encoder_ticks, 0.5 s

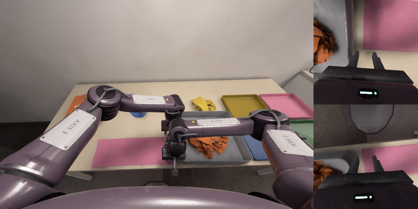R joints 64 31 -101 115 -77 -30 173, 295 -96 87, 0 1 -100, -1 100 1, 40. L joints 80 -8 -114 64 -65 0 -15, 447 -98 85, -1 1 -100, 0 100 1, 40. Torso joints 844. Base. Head 0 50. Camera 130 -26 754, 64 1 -77, 0 -100 -2
2781,2396,897,3352,1169,1705,4012,40,2955,1955,755,2780,1304,2052,1875,40,844,0,0,2048,2047,2618

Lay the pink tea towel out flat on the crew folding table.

2782,2401,896,3354,1171,1704,4009,40,2954,1953,756,2778,1305,2052,1875,40,844,0,2,2048,2048,2618
